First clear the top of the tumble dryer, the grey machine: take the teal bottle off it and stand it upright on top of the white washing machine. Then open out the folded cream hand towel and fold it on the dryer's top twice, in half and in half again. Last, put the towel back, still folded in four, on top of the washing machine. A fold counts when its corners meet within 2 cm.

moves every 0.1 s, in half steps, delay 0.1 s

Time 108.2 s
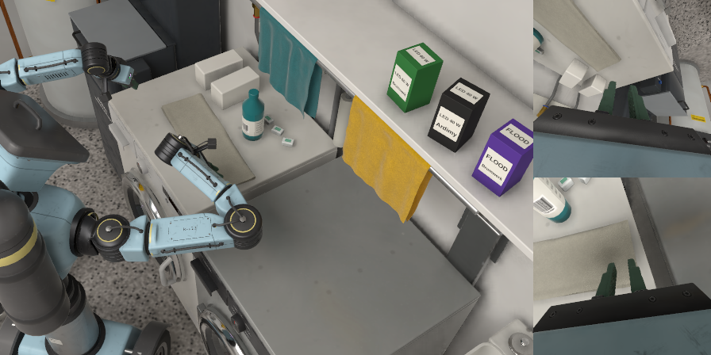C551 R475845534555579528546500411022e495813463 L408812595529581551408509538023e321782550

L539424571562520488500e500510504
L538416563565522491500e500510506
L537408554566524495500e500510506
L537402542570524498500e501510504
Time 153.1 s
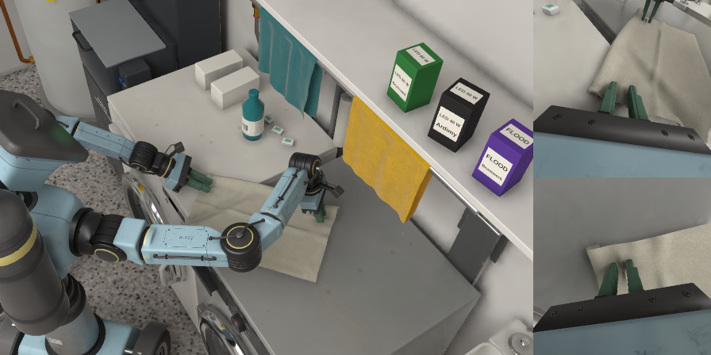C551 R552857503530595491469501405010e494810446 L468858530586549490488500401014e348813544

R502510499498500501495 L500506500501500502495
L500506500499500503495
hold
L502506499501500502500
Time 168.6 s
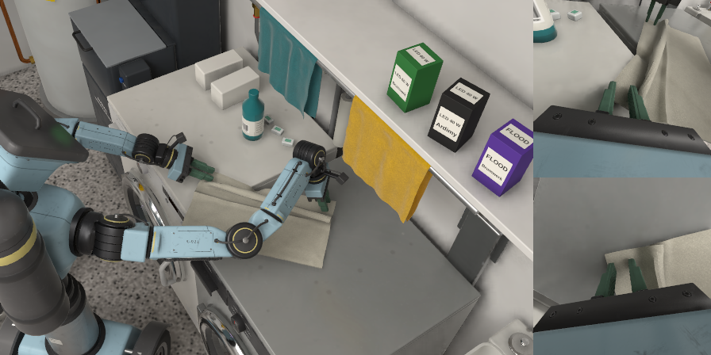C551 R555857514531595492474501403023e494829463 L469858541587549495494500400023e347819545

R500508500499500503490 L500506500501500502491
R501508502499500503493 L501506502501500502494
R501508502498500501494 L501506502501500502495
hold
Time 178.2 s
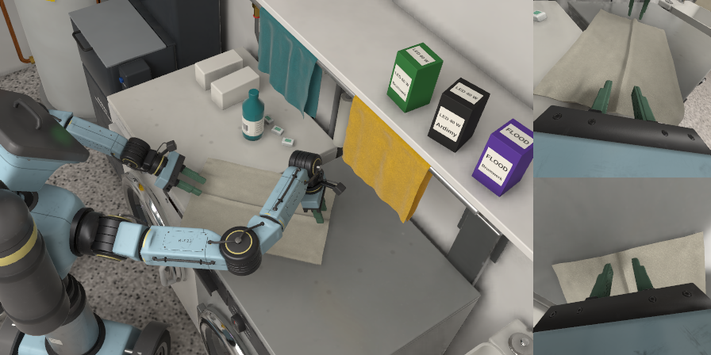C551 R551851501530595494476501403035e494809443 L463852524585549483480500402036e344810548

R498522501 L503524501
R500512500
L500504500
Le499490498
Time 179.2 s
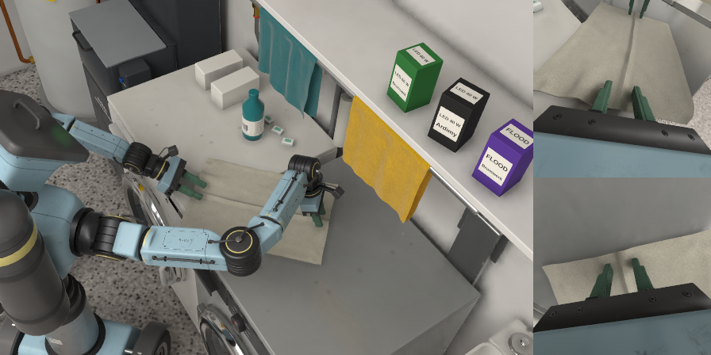C551 R551856501529595493476500403035e494809443 L463857524585550483480500402036e345812547

R500508500 L500506500
R500508500 L500506500
R500510500 L500506500
hold
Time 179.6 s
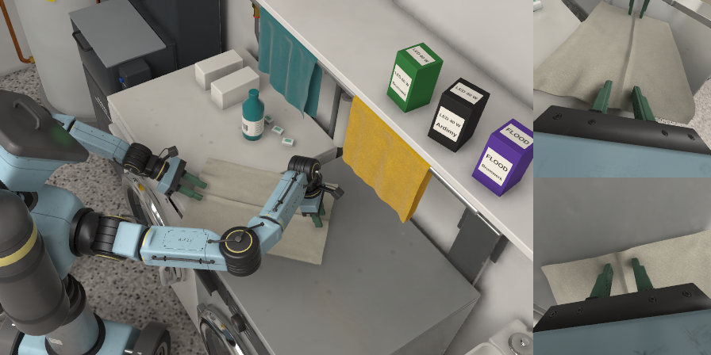C551 R551857501530595493476500403035e494809443 L463858524585550483480500402036e345813547

R500508500
L500506500
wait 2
R500508500500500500490 L500506500501500502490
R500510500500500500490 L500506500501500502490
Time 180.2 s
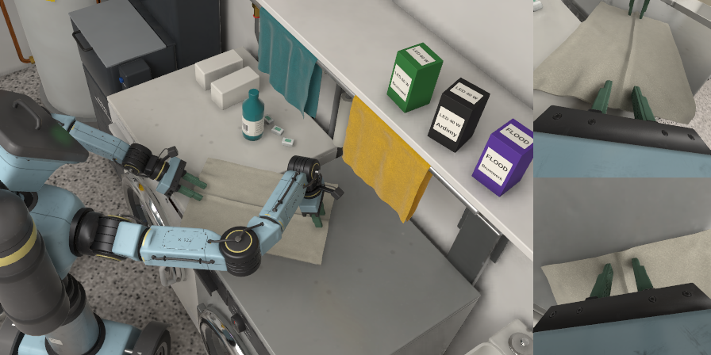C551 R551857501530595493476500403035e494809443 L463858524585549483480500402036e345813547

R500510500499500503490 L500506500501500502490
R501508502499500503490 L500506500501500502490
R501510502500500500491 L500506500501500502490
R500510500500500500493 L500506500501500502492
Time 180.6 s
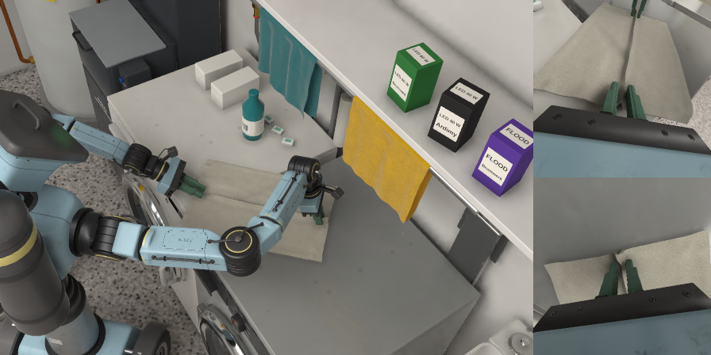C551 R550857501530595493476500403015e494809443 L463858524585549483480500402016e345813547

L500506500501500502495
hold
hold
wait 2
L500506500499500503490
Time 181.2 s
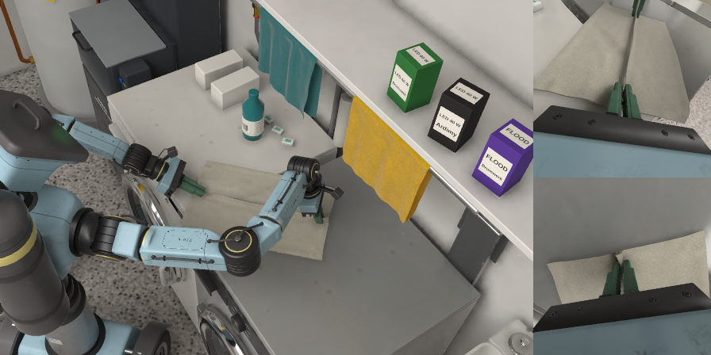C551 R550857501530595493476501403007e494809442 L463858524585549483480500402005e345813547

hold
L501508502501500502500
hold
L501506502
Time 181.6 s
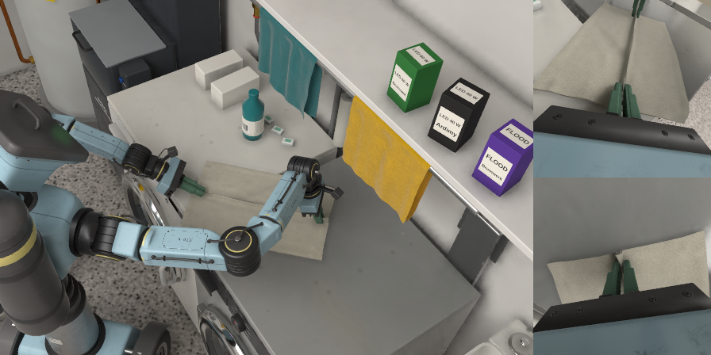C551 R550857501530595493476501403007e494809442 L463858524585549482480499402005e345813547

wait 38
R502508499 L500504500
R502504499 L501500502
R502488499504502499500 L503484501502500499500
R504466499508502493495 L503462501503500497500
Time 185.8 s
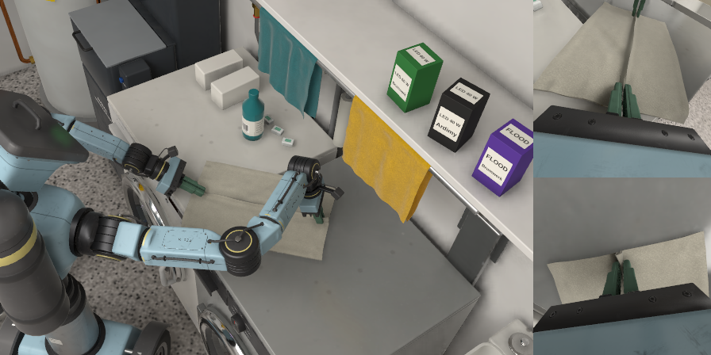C551 R551857501530595493476501403007e494809442 L463858524585550483480500402005e345813547

R506436498517504487500 L505432502504500494500
R506418500521504482500 L508414505508500493500
R509414501521508477500 L510412511514498491500
R511420507523510475500 L513420517519498489500
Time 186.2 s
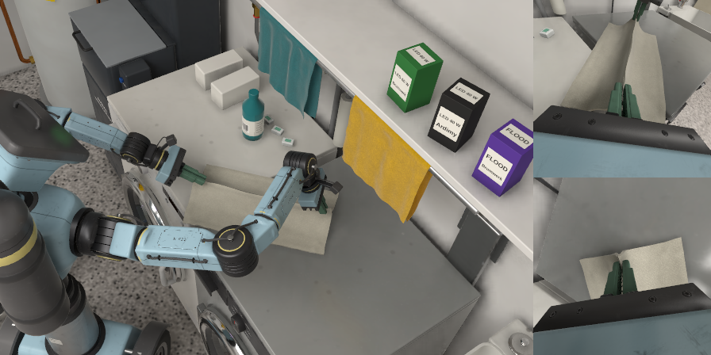C551 R552842501540591504474515405004e491800437 L465843525587547485481505402005e344806547

R512430510522510473500 L517430522523500487500e502460489
R513436512519510472500 L517436522525500487500e504464488
R515438512519512472500 L517440523525498487500e504470488
R514442508522512473500 L517446517525500487500
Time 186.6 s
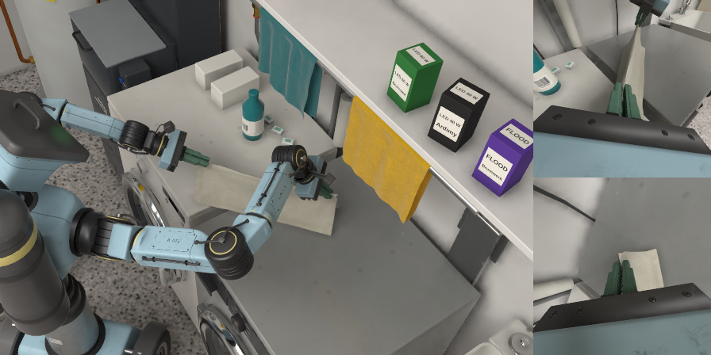C551 R555827503559580513471535411004e488793431 L468828530591540493482524404005e344798545

R510464488525506480500 L513466495527504488500
R507488461525498493500 L509488471529510487500
R502516435526490507500 L501514446530516489500
R497538424524486519500 L496536431526518490500e508554510
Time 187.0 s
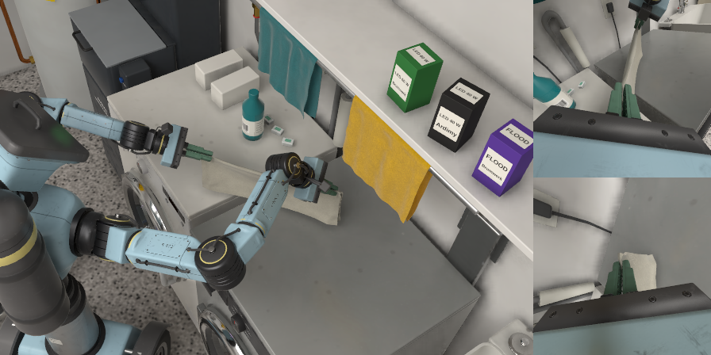C551 R556821498567570524474553419004e483791423 L471822527595532496481544412004e345796543

R495550419523484521500 L492550422524518491500
R492556422520486518500 L491556424521516494500
R486562428516490513500 L487562430516514496500
R481570432510492509500 L480570435510512498500
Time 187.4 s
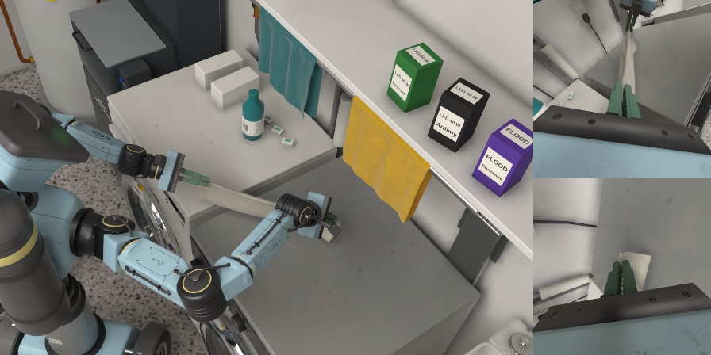C551 R555833481554573543475562426004e474795406 L469833511595529488473559424004e347810545

R478574436509492507500 L477574438508508497500e500606496
R479572437509492507500 L478574442508508497500e497624486
R480564441507494506500 L481564443506508500500e497604480
R482554445506496504500 L481554447504508500500e498580477
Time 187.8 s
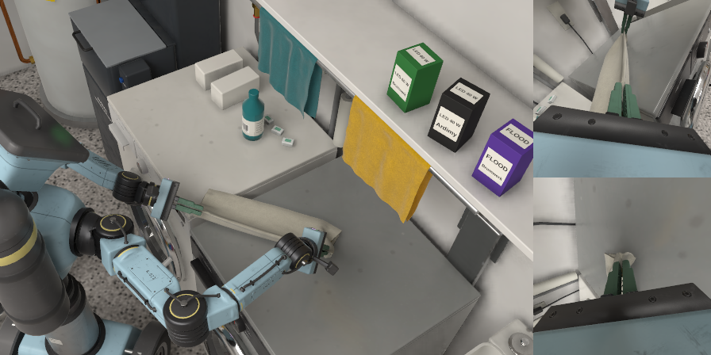C551 R550848468547572551475566429004e466803395 L464848497595528483469564429004e347832544

R483536455 L483538455503508501500e495560481
R487522466 L487526466500506500500e494544485
R493510481 L494512483e498524490
Le499506498
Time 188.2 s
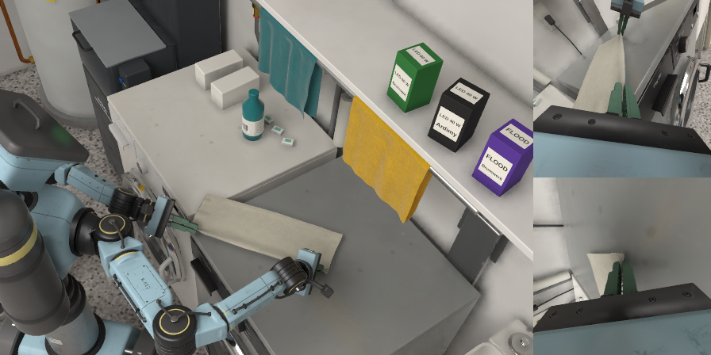C551 R547855459545572553476567430004e460809390 L461856488594528479465564432004e346846539

R502500499 L500500500
hold
L500500500502500499518
L500496500
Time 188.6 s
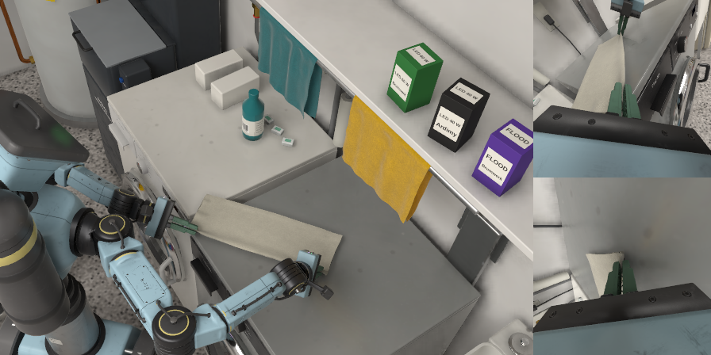C551 R547856458545572552475567429004e459810389 L461856487594528479465564432006e346847539

L500494500
L500492500
L497490499498500501503
R506496493 L485484499494500502500
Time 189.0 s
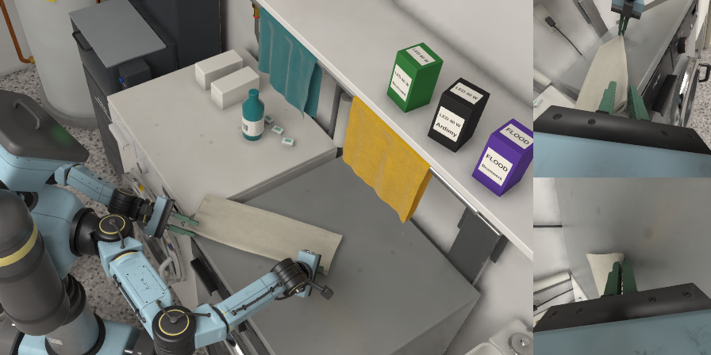C551 R547856458545572552475567429004e459810389 L461854487594528479466565432026e347847539

R514494486 L470476500492498503505
R521492482 L456468503488496507500
R527490480 L449460506484494508505
R531492476 L442454522480488510500
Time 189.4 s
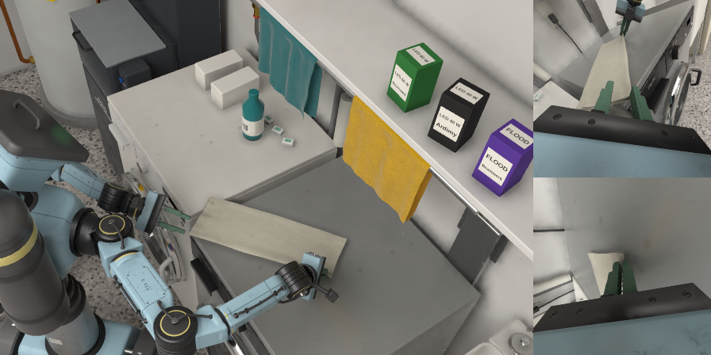C551 R551854455545572553475567430004e460811390 L453849488593530479465558426035e343846542

R533496473501502497500 L439454536479484512506e462488529
R533498473 L438454544477482513500e460484530
R533500473 L435454550475480513506e459484528
R533502473 L434456552475478513500e457484529
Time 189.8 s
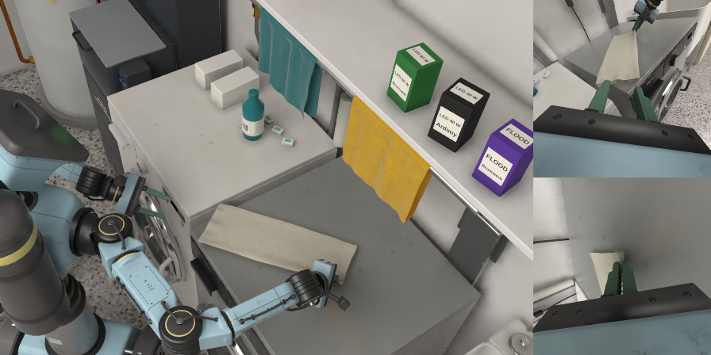C551 R558853450546572553476567430004e463813391 L440838496593535485470542414047e335844548

R533502473 L434458557475478513506
R531500474 L432464564474478512500
R531500474 L431470568474478512505
R530502476 L436474564476480511500
